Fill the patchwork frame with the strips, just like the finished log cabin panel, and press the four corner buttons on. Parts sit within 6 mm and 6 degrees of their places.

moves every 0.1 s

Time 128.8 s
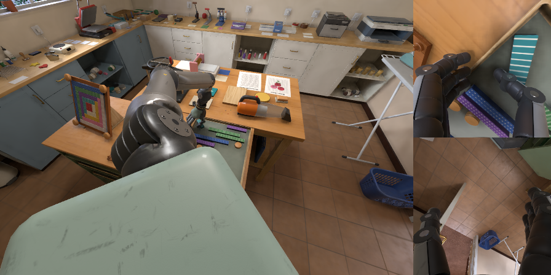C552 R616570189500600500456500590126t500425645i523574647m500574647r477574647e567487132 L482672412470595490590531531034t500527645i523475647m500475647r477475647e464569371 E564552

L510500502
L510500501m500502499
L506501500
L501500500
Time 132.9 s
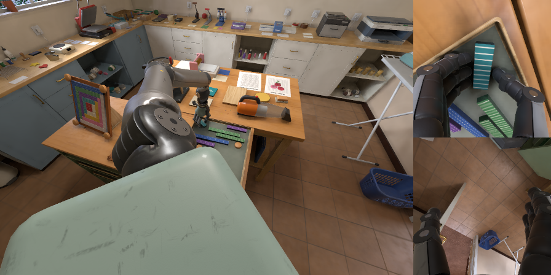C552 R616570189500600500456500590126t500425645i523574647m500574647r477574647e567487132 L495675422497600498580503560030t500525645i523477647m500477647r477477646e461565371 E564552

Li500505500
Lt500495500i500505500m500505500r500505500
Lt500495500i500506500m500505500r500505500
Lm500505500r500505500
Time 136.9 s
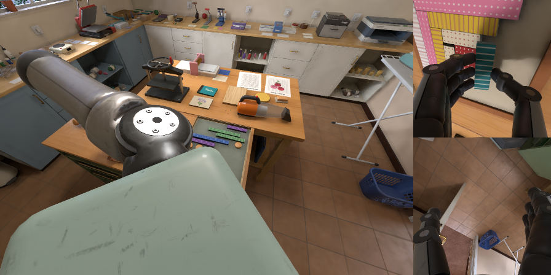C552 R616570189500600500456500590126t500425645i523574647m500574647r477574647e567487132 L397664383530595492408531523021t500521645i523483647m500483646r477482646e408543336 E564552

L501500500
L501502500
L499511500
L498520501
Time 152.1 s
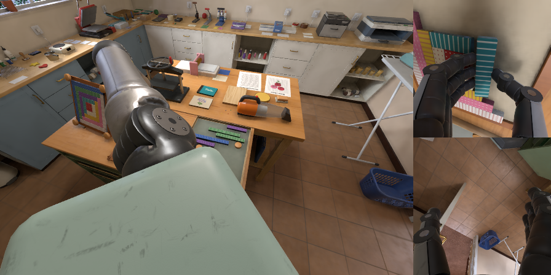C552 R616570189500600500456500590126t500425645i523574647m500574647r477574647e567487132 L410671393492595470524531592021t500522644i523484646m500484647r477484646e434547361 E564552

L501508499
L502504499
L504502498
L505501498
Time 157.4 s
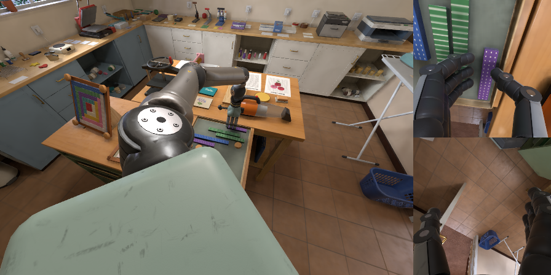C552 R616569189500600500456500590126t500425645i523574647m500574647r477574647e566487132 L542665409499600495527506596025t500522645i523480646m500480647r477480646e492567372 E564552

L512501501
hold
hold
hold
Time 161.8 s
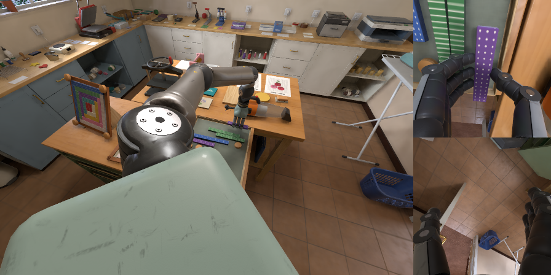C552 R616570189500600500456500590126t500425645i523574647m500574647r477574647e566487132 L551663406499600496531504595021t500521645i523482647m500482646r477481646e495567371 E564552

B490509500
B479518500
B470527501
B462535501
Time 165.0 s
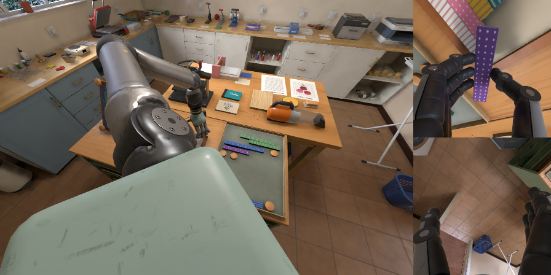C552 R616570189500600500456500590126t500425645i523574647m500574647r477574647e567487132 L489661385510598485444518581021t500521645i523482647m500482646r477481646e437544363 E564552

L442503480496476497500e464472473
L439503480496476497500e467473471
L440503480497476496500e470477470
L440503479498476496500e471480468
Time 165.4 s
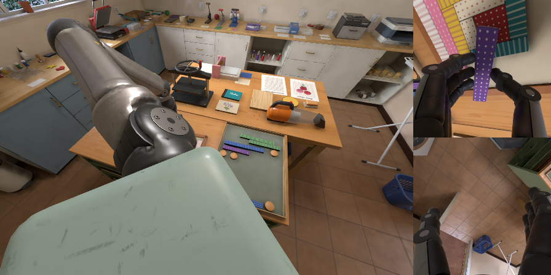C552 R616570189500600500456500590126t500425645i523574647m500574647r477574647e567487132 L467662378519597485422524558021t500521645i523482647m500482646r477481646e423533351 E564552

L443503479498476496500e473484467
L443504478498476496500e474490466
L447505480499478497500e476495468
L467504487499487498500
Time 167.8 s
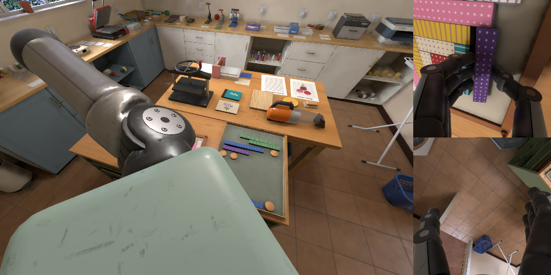C552 R616570189500600500456500590126t500425645i523574647m500574647r477574647e567487132 L439672367530595492408531523023t500522645i523481646m500481646r477480646e411534339 E564552

L500498499t500501500m500499500r500499500
L500497499t500503500i500497500m500497500r500497500
L502498499500501500500t500505500i500496500m500496500r500496500
L505500498501501500500t500504500i500495500m500496500
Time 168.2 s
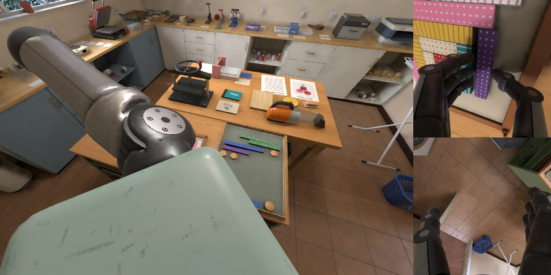C552 R616570189500600500456500590126t500425645i523574647m500574647r477574647e567487132 L439671367530595492408531524030t500525645i523478646m500478646r477477646e411533339 E564552

L506501498501501500500t500502500
L505501498
L504501498m500499500r500499500
L504501498
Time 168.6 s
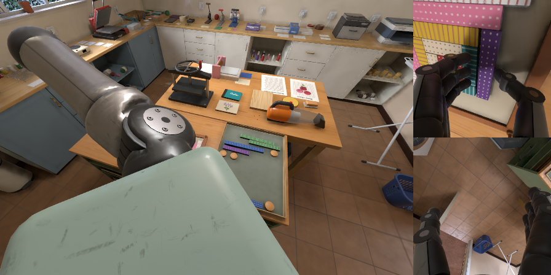C552 R616570189500600500456500590126t500425645i523574647m500574647r477574647e567487132 L441671366530595492408531525033t500527645i523475647m500476646r477476646e411533339 E564552

L503501498
hold
hold
hold
L496500500
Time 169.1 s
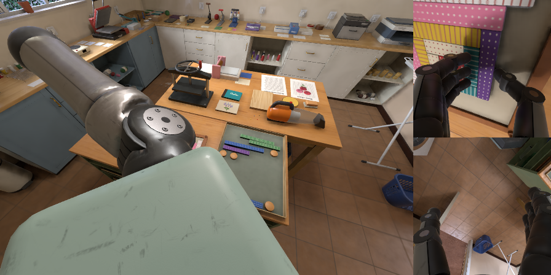C552 R616570189500600500456500590126t500425645i523574647m500574647r477574647e567487132 L442671366530595492408531525033t500527645i523475647m500475646r477475646e411533339 E564552

L493499501
L494492501
L497485501500500501500
L501481499501500507500
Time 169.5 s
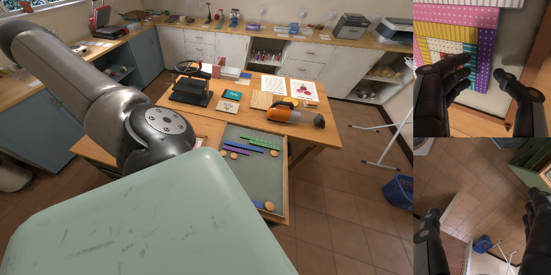C552 R616570189500600500456500590126t500425645i523574647m500574647r477574647e567487132 L440666367528596493408529525033t500527645i523475647m500475646r477475646e411530337 E564552

L505481497503500511500
L504488497503500509500
hold
hold
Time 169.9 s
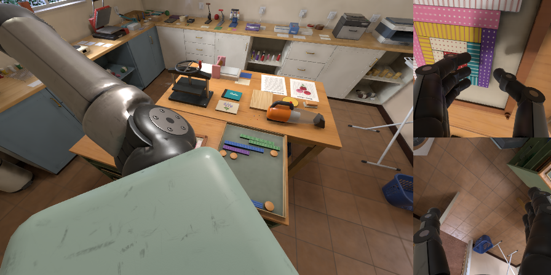C552 R616570189500600500456500590126t500425645i523574647m500574647r477574647e567487133 L441662366518598496405518526033t500527645i523475647m500475646r477475646e412524336 E564552

hold
L519500502500511500500t500501500m500499500r500499500e505502508
L539499503500523500500e513505519
L549499503500528501500e517507525
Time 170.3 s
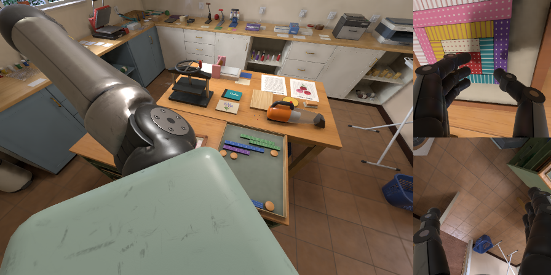C552 R616569189500600500456500590126t500425645i523574647m500574647r477574647e567487133 L451661367517598492413518546035t500527645i523475647m500475647r477475646e415525340 E564552

L549498503500528501500
L548498502500527501500
L547499502500528501500
L546500503501528501500
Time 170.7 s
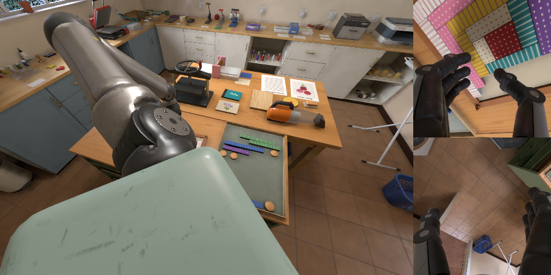C552 R616570189500600500456500590126t500425645i523574647m500574647r477574647e567487132 L469661368511598487435517574035t500527645i523475647m500475647r477474646e423530351 E564552

L546501503501527500500
L546503502501527500500
L546504503501527500500
L548504502501527500500
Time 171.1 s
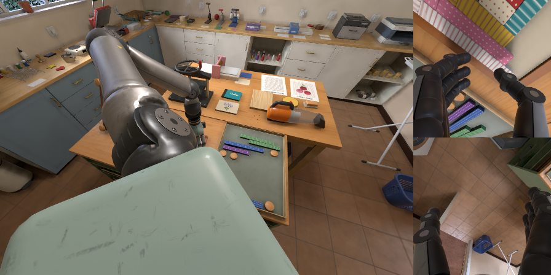C552 R616570189500600500456500590126t500425645i523574647m500574647r477574647e567487132 L489661369505599485470516594035t500527645i523475647m500475647r477474646e434540361 E564552

L549504501501527501500
L548504501501528501500
L547504502501527500500
L547504503501527500500
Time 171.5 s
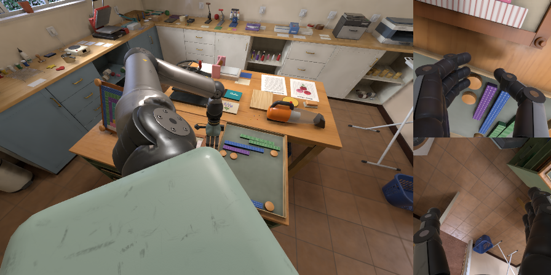C552 R616570189500600500456500590126t500425645i523574647m500574647r477574647e567487132 L513663370498599485516515598035t500527645i523475647m500475647r477474646e449554369 E564552

L543504502501525500500
L527503500501516500500
hold
hold
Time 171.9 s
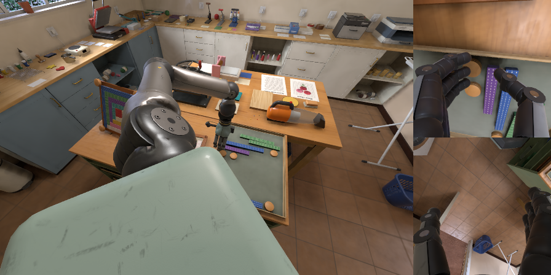C552 R616570189500600500456500590126t500425645i523574647m500574647r477574647e566487132 L522664370495599487534514593035t500527645i523475647m500475647r477474646e460563372 E564552

L498500499
hold
hold
L524501496503499499500t500496500i500503500m500503500r500503500e517504503
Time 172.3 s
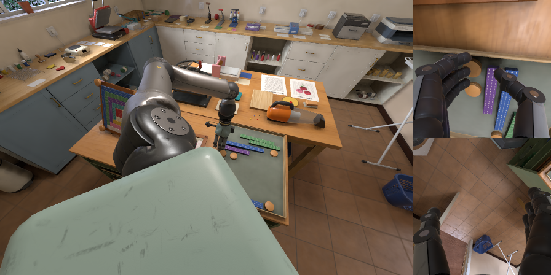C552 R616570189500600500456500590126t500425645i523574647m500574647r477574647e567487132 L523664370495599487534514593035t500527645i523475647m500475647r477474646e461562372 E564552

L547502493505498498500t500495500i500505500m500505500r500505500e535514504
L559503492507498497500t500495500i500504500
L553506492506498498500t500498500i500501500m500501500r500501500
L534504494504499499500t500494498i500503499m500503499r500502499
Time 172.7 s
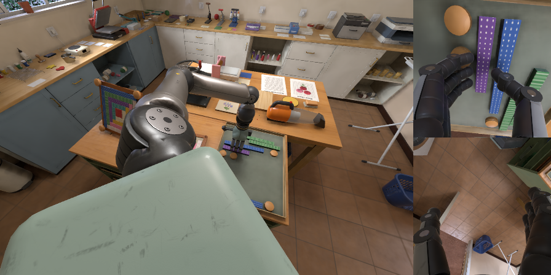C552 R616570189500600500456500590126t500425645i523574647m500574647r477574647e566487132 L546665367499600495532505595026t500523645i523479646m500479646r477478646e477569372 E564552

Lt500499500i500501500m500501500r500501500
L499500500501500499500t500496499i500502500m500502500r500502500
Lt500501501i500499501m500500501r500500501
L499502500
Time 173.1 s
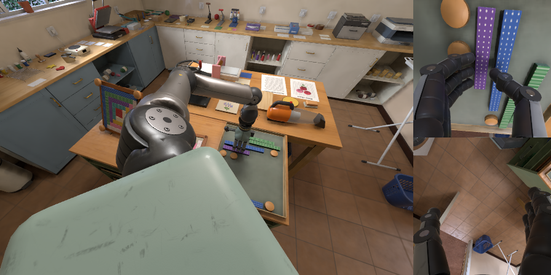C552 R616569189500600500456500590126t500425645i523574647m500574647r477574647e567487132 L547665367499600497532504595022t500520644i523480646m500480646r477480646e480570372 E564552

L498510499
L497516499
L496515499
L497510499
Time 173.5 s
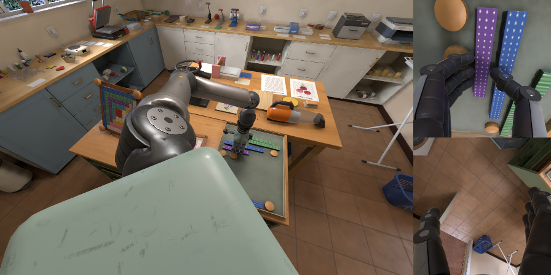C552 R616569189500600500456500590126t500425645i523574647m500574647r477574647e566487132 L546671367499600496532504595024t500521645i523480647m500480647r477479647e480572372 E564552

L498507499
L499506500t500502500i500499500m500499500
L499505500i500498500m500498500r500499500
L499504499t500503500
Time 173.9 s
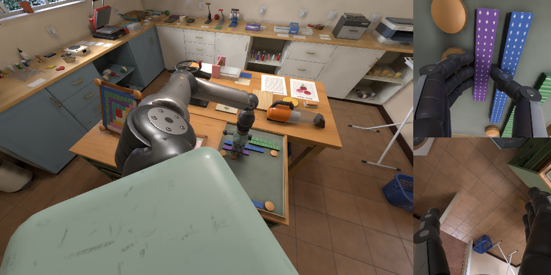C552 R616570189500600500456500590126t500425645i523574647m500574647r477574647e567487132 L546672367499600497532504595024t500521645i523479647m500480647r477479647e480573372 E564552

L499507499t500504501m500498500
L499510500m500497500
Lt500499500i500502500m500501500r500503500
L499503499t500495500i500506500m500505500r500506500
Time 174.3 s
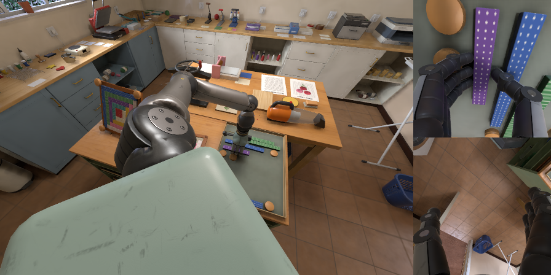C552 R616570189500600500456500590126t500425645i523574647m500574647r477574647e567487132 L546675367499600497532503595026t500522645i523479647m500479646r477479647e480574371 E564552

Lm500505500
Lt500498500i500506500m500505500r500506500
Li500502499m500501499r500502499
L498499498t500494498i500503498m500502499r500503498
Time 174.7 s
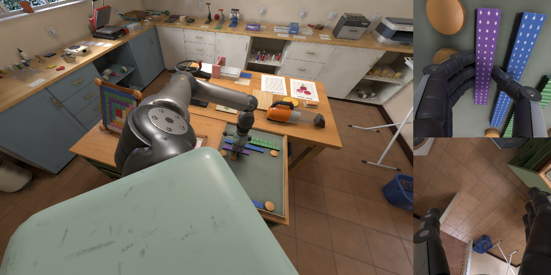C552 R616570189500600500456500590126t500425645i523574647m500574647r477574647e567487133 L546675367499600497532503595023t500522645i523482647m500482647r477483648e480574371 E564552

L498493498t500489497i500504498m500504499r500505498
L499477499t500488496i500505498m500504499
L498464500r500506498
L498473500t500489496i500506498m500505498r500507498
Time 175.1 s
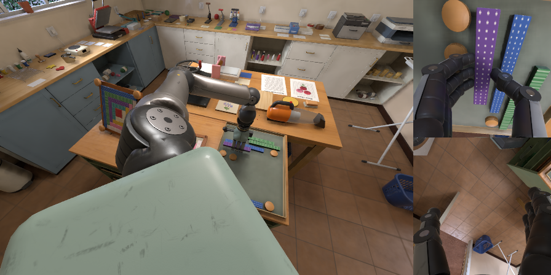C552 R616569189500600500456500590126t500425645i523574647m500574647r477574647e566487132 L545664367499600497532503595021t500521645i523482647m500482647r477482647e478570372 E564552

hold
L500500500
hold
L495500500
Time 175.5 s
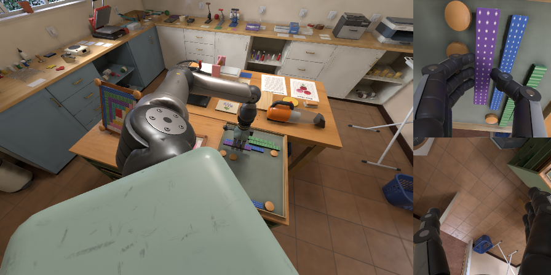C552 R616570189500600500456500590126t500425645i523574647m500574647r477574647e566487132 L545663367499600496532504595021t500521645i523482647m500482646r477482647e478569372 E564552

L472497504498500501500
L447495508495500501500
L436496512494499501500
L434498513494499502500
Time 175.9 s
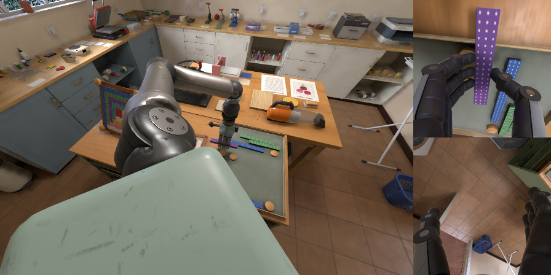C552 R616569189500600500456500590126t500425645i523574647m500574647r477574647e567487132 L524662371497599490531510595021t500521645i523482647m500482646r477483647e463563372 E564552

L436499513494499502500
L437499513494499502500
L435500513494498502500
L435502513494498501500
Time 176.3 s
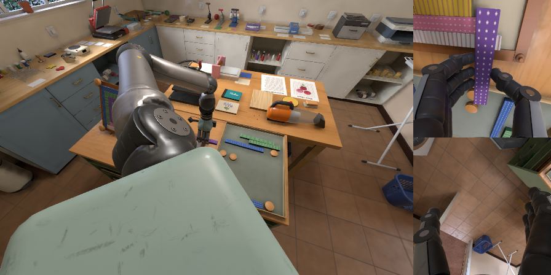C552 R616570189500600500456500590126t500425645i523574647m500574647r477574647e567487132 L496661377495598481528520594021t500521645i523482647m500482646r477483647e446551368 E564552

L435505514494499501500
L435507514494499502500
L437508514494499502500e487493493
L441507513494499502500e490496495
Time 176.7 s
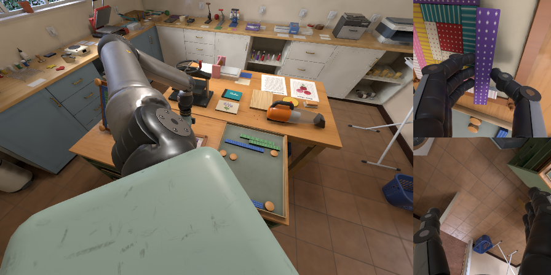C552 R616570189500600500456500590126t500425645i523574647m500574647r477574647e567487132 L469664383493596472526529592021t500521645i523482647m500482646r477483647e438544364 E564552

L465504508
L487502502
hold
hold
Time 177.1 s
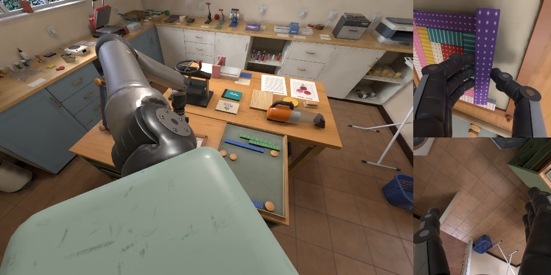C552 R616570189500600500456500590126t500425645i523574647m500574647r477574647e567487132 L463665385492595470526531592021t500521645i523482647m500482646r477483647e437544363 E564552

L500500499
hold
hold
hold
hold
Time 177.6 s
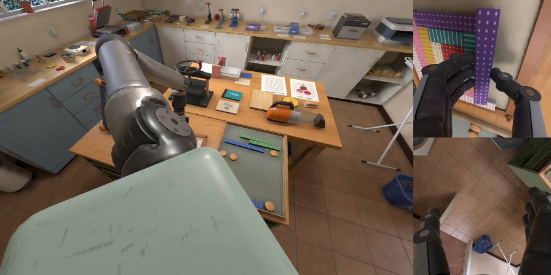C552 R616570189500600500456500590126t500425645i523574647m500574647r477574647e567487132 L463665385492595470526531592021t500521645i523482647m500482646r477483647e437544363 E564552

L500511497
L499520496500499500500
L499519498
L499513500
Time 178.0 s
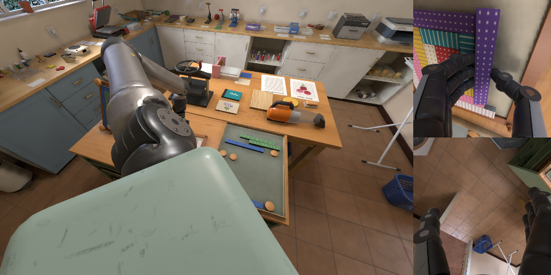C552 R616570189500600500456500590126t500425645i523574647m500574647r477574647e567487132 L463671384492595470525531592021t500521645i523482647m500482646r477483647e439547364 E564552

L500507499
L502503498
L504501498
L505501499
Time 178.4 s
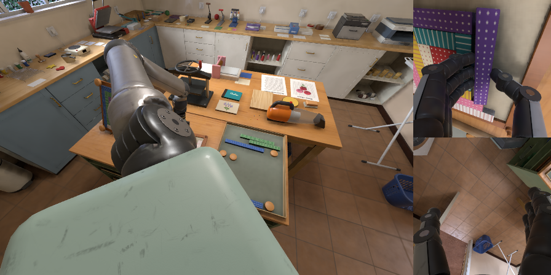C552 R616570189500600500456500590126t500425645i523574647m500574647r477574647e567487132 L463672384492595470525531592021t500521645i523482647m500482646r477483647e440548365 E564552

L504500499
Lt500492497i500504499m500504499r500505498
L501500499t500497500i500501500m500501500r500502500
Lt500501500i500499500m500499500r500499500
